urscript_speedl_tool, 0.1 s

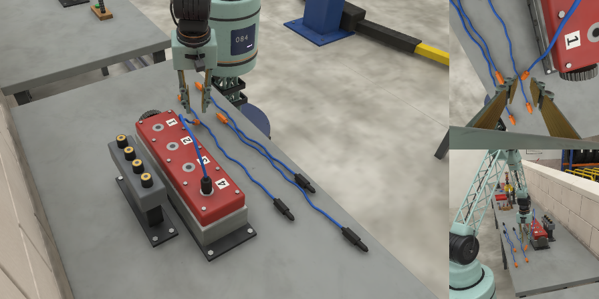R -90 700 923, -4 99 10, -99 -3 -11, 36. Camera 798, 0 70 72, 100 0 0

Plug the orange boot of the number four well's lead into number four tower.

speedl(in_tool([0.010, 0.006, -0.003, 0.13, -0.02, 0.69]), a=5)
rq_move(203)
